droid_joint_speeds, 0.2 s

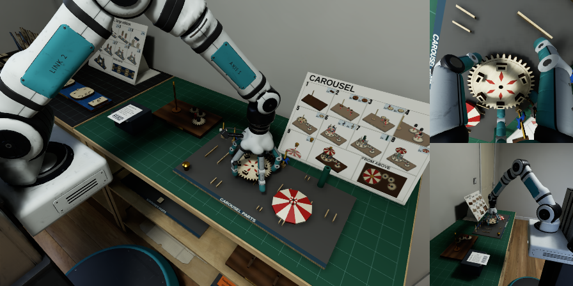R joints 35 40 98 0 42 -9, 517 -322 51, 0 0 -100, 90 -43 0, 116, tips 0 -67 147, 89 -29 145, 39 53 147, -39 53 147, -95 -31 143. Torso joints 684. Base. Camera -31 -570 644, 61 45 -65, 60 -80 1

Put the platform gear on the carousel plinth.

[-0.04, -0.11, 0.06, 0.00, 0.05, 0.04, 0.36, 0.000, 0.000, 0.000, 0.000, 0.000, 0.000, 0.000, 0.000, 0.000, 0.000, 0.000, 0.000, 0.000, 0.000, 0.000, 0.000, 0.000, 0.000, 0.00]
